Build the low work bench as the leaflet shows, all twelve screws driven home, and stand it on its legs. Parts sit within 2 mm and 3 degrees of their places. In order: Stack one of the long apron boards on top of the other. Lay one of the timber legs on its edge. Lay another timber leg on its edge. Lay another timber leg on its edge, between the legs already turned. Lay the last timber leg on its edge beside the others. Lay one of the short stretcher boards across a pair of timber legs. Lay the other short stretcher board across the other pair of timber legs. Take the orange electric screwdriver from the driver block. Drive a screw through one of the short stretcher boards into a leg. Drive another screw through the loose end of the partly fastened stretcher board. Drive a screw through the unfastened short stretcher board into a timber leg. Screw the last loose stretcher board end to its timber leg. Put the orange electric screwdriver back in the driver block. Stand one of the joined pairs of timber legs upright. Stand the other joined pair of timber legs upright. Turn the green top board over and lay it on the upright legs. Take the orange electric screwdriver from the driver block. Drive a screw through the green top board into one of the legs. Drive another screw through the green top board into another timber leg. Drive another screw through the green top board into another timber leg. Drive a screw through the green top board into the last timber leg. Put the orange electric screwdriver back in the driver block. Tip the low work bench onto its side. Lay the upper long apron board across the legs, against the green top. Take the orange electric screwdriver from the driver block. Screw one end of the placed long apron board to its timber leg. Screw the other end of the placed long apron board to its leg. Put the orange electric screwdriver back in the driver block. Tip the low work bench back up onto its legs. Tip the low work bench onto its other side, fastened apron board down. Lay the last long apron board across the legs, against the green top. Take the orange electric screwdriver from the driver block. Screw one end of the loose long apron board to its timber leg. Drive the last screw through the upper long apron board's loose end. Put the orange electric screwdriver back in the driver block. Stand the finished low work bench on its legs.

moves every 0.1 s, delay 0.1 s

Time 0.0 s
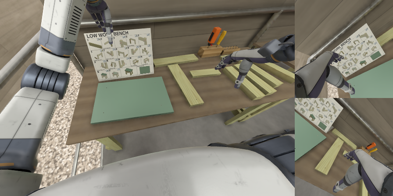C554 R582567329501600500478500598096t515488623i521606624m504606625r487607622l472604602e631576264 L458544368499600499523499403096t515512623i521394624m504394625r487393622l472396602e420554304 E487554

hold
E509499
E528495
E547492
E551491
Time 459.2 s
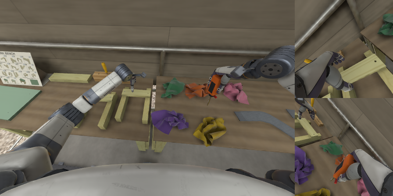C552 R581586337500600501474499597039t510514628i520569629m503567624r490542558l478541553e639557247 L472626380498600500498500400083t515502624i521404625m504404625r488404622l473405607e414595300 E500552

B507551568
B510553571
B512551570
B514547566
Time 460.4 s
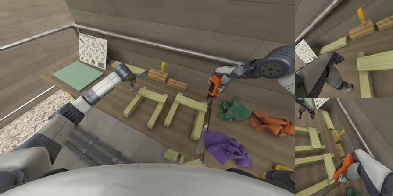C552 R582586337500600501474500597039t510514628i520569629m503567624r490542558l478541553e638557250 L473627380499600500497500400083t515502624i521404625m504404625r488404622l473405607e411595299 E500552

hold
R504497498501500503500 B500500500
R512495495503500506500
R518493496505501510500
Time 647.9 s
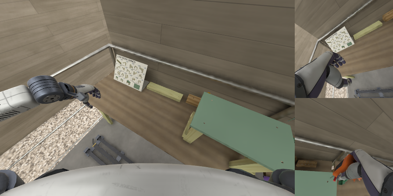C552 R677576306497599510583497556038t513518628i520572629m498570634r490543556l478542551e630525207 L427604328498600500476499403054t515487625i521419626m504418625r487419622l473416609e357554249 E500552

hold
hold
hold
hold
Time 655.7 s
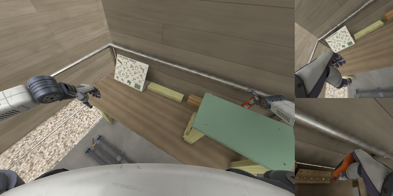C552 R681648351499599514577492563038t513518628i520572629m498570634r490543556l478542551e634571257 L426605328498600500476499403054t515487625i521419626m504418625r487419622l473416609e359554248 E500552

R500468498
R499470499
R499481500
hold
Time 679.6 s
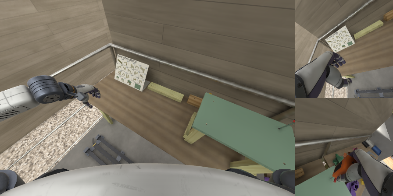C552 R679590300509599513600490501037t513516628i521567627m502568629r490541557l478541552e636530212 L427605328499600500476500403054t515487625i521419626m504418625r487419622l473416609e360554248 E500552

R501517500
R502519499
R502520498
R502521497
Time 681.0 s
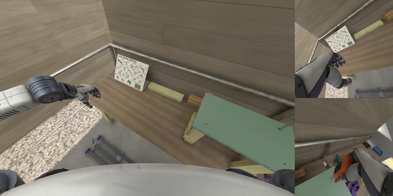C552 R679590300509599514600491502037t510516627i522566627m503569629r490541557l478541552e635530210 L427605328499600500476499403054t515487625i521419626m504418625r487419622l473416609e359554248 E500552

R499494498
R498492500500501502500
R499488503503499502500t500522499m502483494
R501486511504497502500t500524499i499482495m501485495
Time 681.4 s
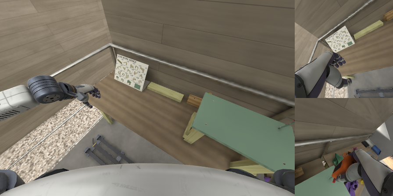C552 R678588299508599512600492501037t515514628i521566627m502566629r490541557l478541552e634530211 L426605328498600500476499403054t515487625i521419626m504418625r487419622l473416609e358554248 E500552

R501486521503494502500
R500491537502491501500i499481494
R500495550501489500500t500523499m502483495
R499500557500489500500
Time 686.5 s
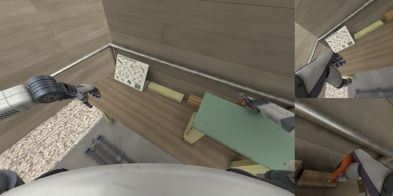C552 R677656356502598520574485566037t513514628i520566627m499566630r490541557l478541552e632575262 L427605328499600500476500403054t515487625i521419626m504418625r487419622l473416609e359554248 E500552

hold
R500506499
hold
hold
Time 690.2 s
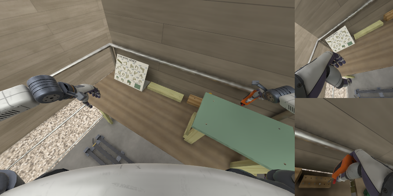C552 R675630354502598519576486564037t513514628i520566627m499566630r490541557l478541552e637562252 L426605328498600500476499403054t515487625i521419626m504418625r487419622l473416609e358553247 E500552

R497450486500509500500
R497445485500510500500
R496442485500511500500
R495441484500512500500
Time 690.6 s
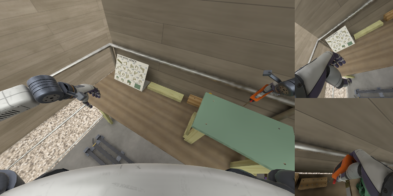C552 R675613350505598520582485555037t513514628i520566627m499566630r490541557l478541552e639554245 L427605328498600500476499403054t515487625i521419626m504418625r487419622l473416609e359554248 E500552

R496442483499511501500
R497442483499511501500
R497443482499511500500
R494447479499511500500
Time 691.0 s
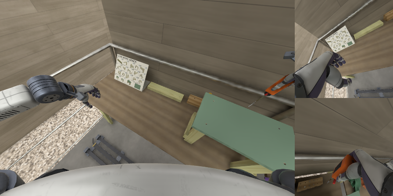C552 R674587342508598519591485539037t513514628i520566627m499566630r490541557l478541552e640548239 L427605328498600500476499403054t515487625i521419626m504418625r487419622l473416609e359554248 E500552

R492457471500511500500
R489469463500511501500
R486481454499511501500e498483466
R484489449499511501500e496484463
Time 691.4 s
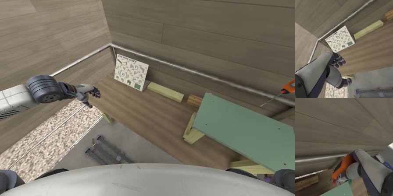C552 R670572330511598517596485524037t513513628i520566627m499566630r490541557l478541552e640543233 L427605328498600500476499403054t515487625i521419626m504418625r487419622l473416609e359553247 E500552

R484494446499511500500e493483458
R484496445499511500500
R485497443499511501500
R486496442500511501500
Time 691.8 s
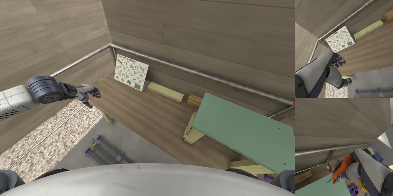C552 R665570311514598515598484511037t513513628i520566627m499566630r490541557l478541552e637536217 L426605328498600500476499403054t515487625i521419626m504418625r487419622l473416609e359554248 E500552

R485497442500511501500
R484497443499511501500
R483497444499512501500
R484497446499512501500
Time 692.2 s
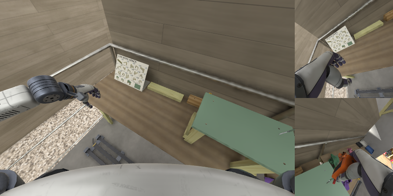C552 R660569288516598513599485496037t513513628i520566627m499566630r490541557l478541552e629530198 L427605328498600500476499403054t515487625i521419626m504418625r487419622l473416609e359554248 E500552

R485498448499511501500
R486499452499509501500e473501464
R489503460499507501500e476503470
R493507472500505501500
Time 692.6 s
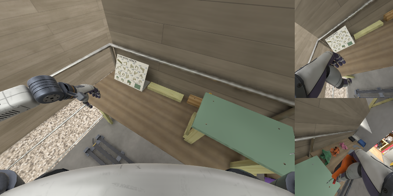C552 R654568267518598511597485481037t513513628i520566627m499566630r490541557l478541552e619528182 L427605328498600500476499403054t515487625i521419626m504418625r487419622l473416609e359554248 E500552

R497509485
R500508495
R500504500499501500500
hold
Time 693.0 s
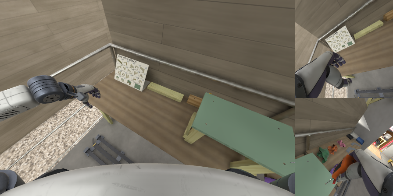C552 R652572259517598510596486476037t513513628i520566627m499566630r490541557l478541552e613529176 L427605328498600500476499403054t515487625i521419626m504418625r487419622l473416609e359554248 E500552

hold
R500499499
hold
hold
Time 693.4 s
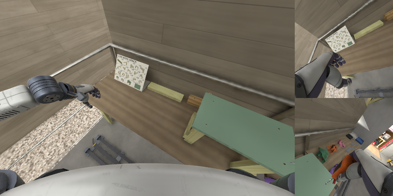C552 R652572259518598509596485476037t513513628i520566627m499566630r490541557l478541552e614528176 L427605328498600500476499403054t515487625i521419626m504418625r487419622l473416609e359554248 E500552

hold
hold
hold
R500496500
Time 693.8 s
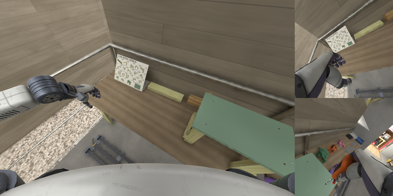C552 R652572259518598509596485476037t513513628i520566627m499566630r490541557l478541552e614528176 L426605328498600500476499403054t515487625i521419626m504418625r487419622l473416609e359554248 E500552

R501495500
R502498500
R501501500
R500502500
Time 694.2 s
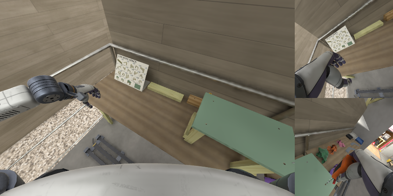C552 R653571259518598509596485476037t513513628i520566627m499566630r490541557l478541552e614528176 L427605328498600500476499403054t515487625i521419626m504418625r487419622l473416609e359554248 E500552

hold
hold
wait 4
R499503499
R499507499
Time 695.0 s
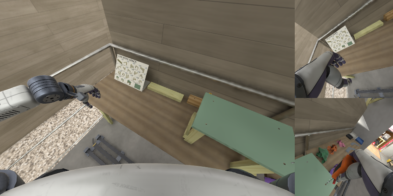C552 R653572259518598509596485476037t513513628i520566627m499566630r490541557l478541552e614528176 L427605328498600500476499403054t515487625i521419626m504418625r487419622l473416609e359554248 E500552

R499511499
R500512500
R500511500
R500508500
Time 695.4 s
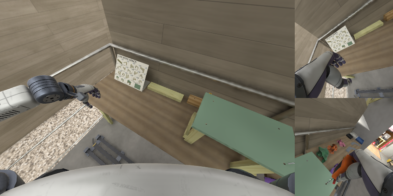C552 R653575259518598509596485476037t513513628i520566627m499566630r490541557l478541552e614529176 L427605328498600500476499403054t515487625i521419626m504418625r487419622l473416609e359554248 E500552

R499506500
R499504500
hold
hold
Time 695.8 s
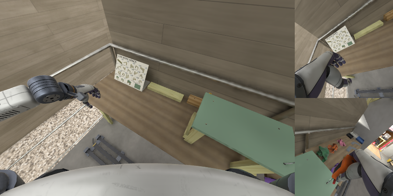C552 R653579259517598509596485476037t513513628i520566627m499566630r490541557l478541552e614529176 L427605328498600500476499403054t515487625i521419626m504418625r487419622l473416609e359554248 E500552

hold
R499501500
R498504500
R498505500
R498504500
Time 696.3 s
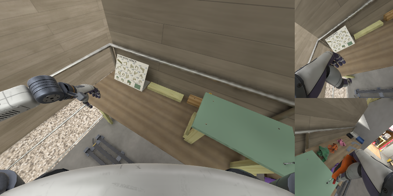C552 R653580259518598509596485476037t513513628i520566627m499566630r490541557l478541552e614529177 L427605328498600500476499403054t515487625i521419626m504418625r487419622l473416609e359554248 E500552

R498504500
R499504499
R500503499
R501503500
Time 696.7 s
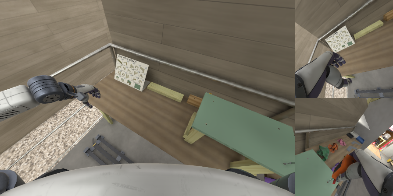C552 R652582259518598509596485476037t513513628i520566627m499566630r490541557l478541552e614529177 L427605328498600500476499403054t515487625i521419626m504418625r487419622l473416609e359554248 E500552

R501502501
R501501500
hold
hold
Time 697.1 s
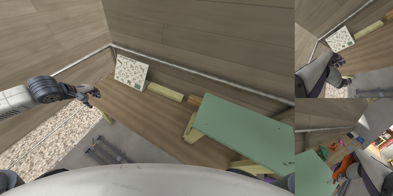C552 R653583259518598509596485476037t513513628i520566627m499566630r490541557l478541552e615529177 L427605328498600500476499403054t515487625i521419626m504418625r487419622l473416609e359554248 E500552

hold
R500501500
R499502501
R499503501
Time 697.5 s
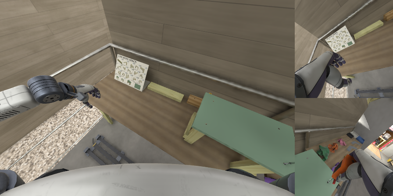C552 R653583259518598509596485476037t513513628i520566627m499565630r490541557l478541552e615529177 L427605328498600500476499403054t515487625i521419626m504418625r487419622l473416609e359554248 E500552

R499504500
R500504500
R501505500
hold
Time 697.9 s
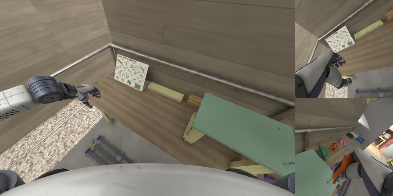C552 R653583259518598509596485476037t513513628i520566627m499566630r490541557l478541552e615529177 L427605328499600500476499403054t515487625i521419626m504418625r487419622l473416609e359554248 E500552

R501506500
R501506501
R501507501
hold
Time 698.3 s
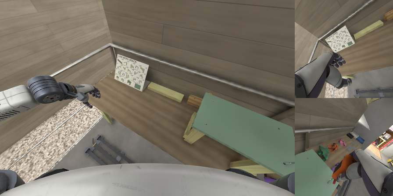C552 R653584259518598510596484476037t513513628i520566627m499566630r490541557l478541552e615529177 L427605328499600500476499403054t515487625i521419626m504418625r487419622l473416609e359554248 E500552

R501507500
hold
hold
R501507500
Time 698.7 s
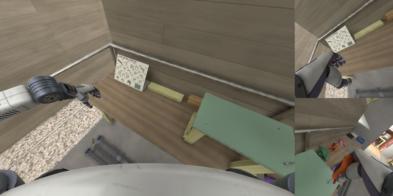C552 R653584259518598510596484476037t513513628i520566627m499566630r490541557l478541552e615529177 L427605328499600500476499403054t515487625i521419626m504418625r487419622l473416609e359554248 E500552

R501508500
hold
R501508501
R502508501
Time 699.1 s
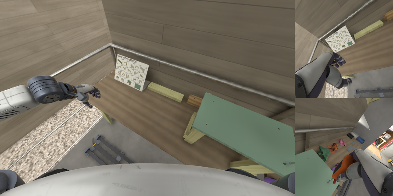C552 R654584259518598510596484476037t513513628i520566627m499566630r490541557l478541552e616529177 L427605328499600500476500403054t515487625i521419626m504418625r487419622l473416609e359554248 E500552

R502508500
R501509500
hold
R500509500
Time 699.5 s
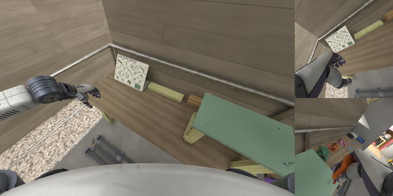C552 R654584259518598510596484476037t512513628i520566627m499566630r490541557l478541552e616530177 L427605328499600500476500403054t515487625i521419626m504418625r487419622l473416609e359554248 E500552

hold
R501509500
R501509500
R501510500
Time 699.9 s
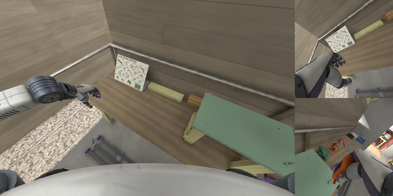C552 R654585259519598510596484476037t512513628i520566627m499566630r490541557l478541552e616530177 L427605328499600500476500403054t515487625i521419626m504418625r487419622l473416609e359554248 E500552

hold
hold
R501509501
hold
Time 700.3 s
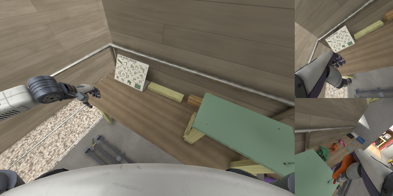C552 R654585259519598510596484476037t512514628i520566627m499566630r490541557l478541552e616530177 L427605328499600500476500403054t515487625i521419626m504418625r487419622l473416609e360554248 E500552

R500510500
hold
R501510500
R502510500
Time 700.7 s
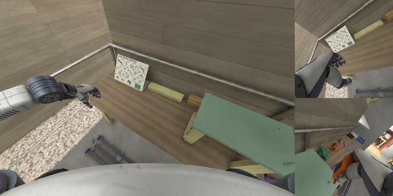C552 R653585259519598510596484476037t512514628i520566627m499566630r490541557l478541552e616530177 L427605328499600500476500403054t515487625i521419626m504418625r487419622l473416609e359554248 E500552

R502511500
hold
R502511499
hold
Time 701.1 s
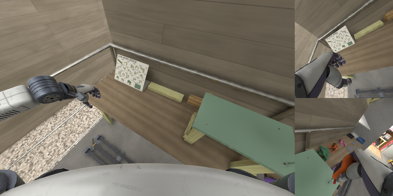C552 R654586259519598510596484477037t512514628i520566627m499566630r490541557l478541552e616530177 L427605328499600500476500403054t515487625i521419626m504418625r487419622l473416609e360554248 E500552

R502512500
hold
hold
R502512500
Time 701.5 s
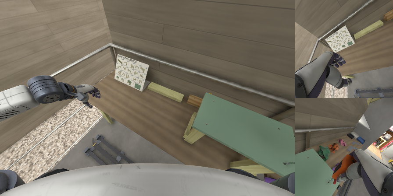C552 R654586259519598510596484477037t512514628i520566627m499566630r490541557l478541552e616530177 L427605328499600500476500403054t515487625i521419626m504418625r487419622l473416609e360554248 E500552

R502512500
hold
R502512500
R502513500
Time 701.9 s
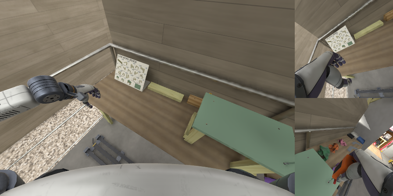C552 R654586259519598510596484477037t512514628i520566627m499566630r490541557l478541552e616530177 L427605328499600500476500403054t515487625i521419626m504418625r487419622l473416609e360554248 E500552

hold
R502513500
R502513500
hold
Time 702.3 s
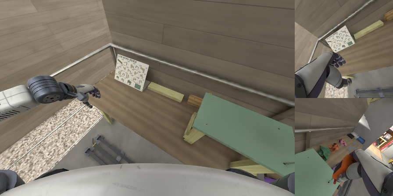C552 R654587259519598510596484477037t511514628i520566627m499566630r490541557l478541552e616530177 L427605328499600500476500403054t515487625i521419626m504418625r487419622l473416609e360554248 E500552

hold
hold
hold
hold
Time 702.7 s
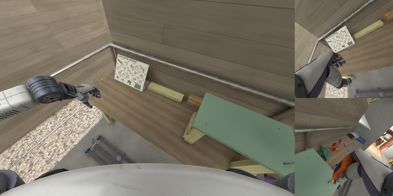C552 R654587259519598510596484477037t511514628i520566627m499566630r490541557l478541552e616530177 L427605328499600500476500403054t515487625i521419626m504418625r487419622l473416609e360554248 E500552

R502512500
hold
R502512500
hold
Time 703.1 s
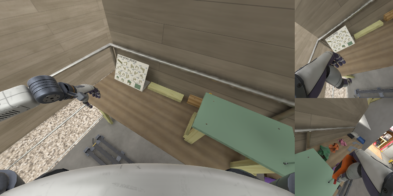C552 R654587260519598510596484477037t511514628i520566627m499566630r490541557l478541552e616530177 L427605328499600500476500403054t515487625i521419626m504418625r487419622l473416609e360554248 E500552

hold
hold
R502512499
hold
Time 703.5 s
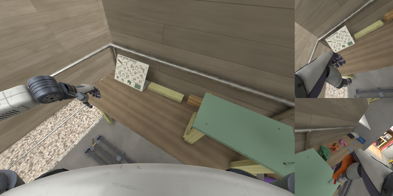C552 R654587260519598510596484477037t511514628i520566627m499566631r490541557l478541552e616530177 L427605328499600500476500403054t515487625i521419626m504418625r487419622l473416609e360554248 E500552

R501512500
R501512500
R501513500
hold
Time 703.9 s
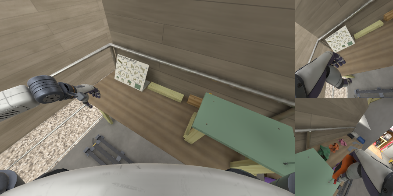C552 R654587260519598511596484477037t511514628i520566627m500567631r490541557l478541552e616530177 L427605328499600500476500403054t515487625i521419626m504418625r487419622l473416609e360554248 E500552

R502513500
R502514500
hold
hold
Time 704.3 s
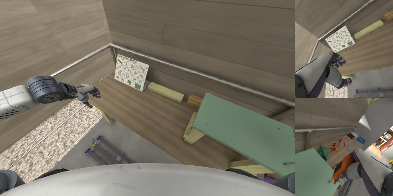C552 R654588260519598511596484477037t510514628i520566627m500567631r490541557l478541552e616530178 L427605328499600500476500403054t515487625i521419626m504418625r487419622l473416609e360554248 E500552

R503514499
hold
R502514500
R502514500
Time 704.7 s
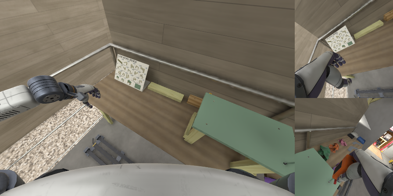C552 R654588259519598511596484477037t510514628i520566627m500567631r490541557l478541552e616530177 L427605328499600500476500403054t515487625i521419626m504418625r487419622l473416609e360554248 E500552

hold
hold
hold
R502514499
